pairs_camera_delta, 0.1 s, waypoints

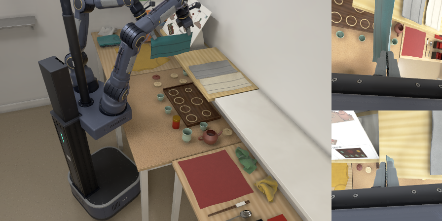R 128 -436 1486, 29 46 84, 39 75 -54, 2. L -62 -392 1426, 50 74 45, 38 28 -88, 2. Base. Camera 1993, 3 -76 -65

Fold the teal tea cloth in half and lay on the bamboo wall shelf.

R: position x=+1 y=+1 z=+1 rotation rx=+0.1 ry=+0.0 rz=+0.0 grip=-2 | L: position x=+2 y=+1 z=+0 rotation rx=-0.1 ry=+0.1 rz=-0.1 grip=-2 | base forward=+43 left=-39 turn_left=-1.0
